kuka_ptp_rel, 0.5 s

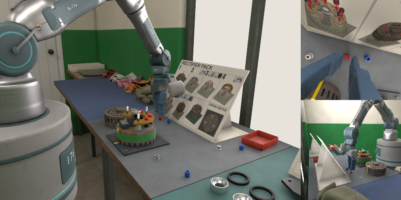R joints -43 55 86 -7 40 -153, 492 409 43, 3 -7 -100, 36 -93 8, 20. Torso joints 255. Camera 328 -631 399, 10 96 -27, 99 -11 0

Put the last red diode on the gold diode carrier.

PTP_REL {A1 -0.13, A2 0.73, A3 -0.34, A4 -0.28, A5 -0.13, A6 0.35}
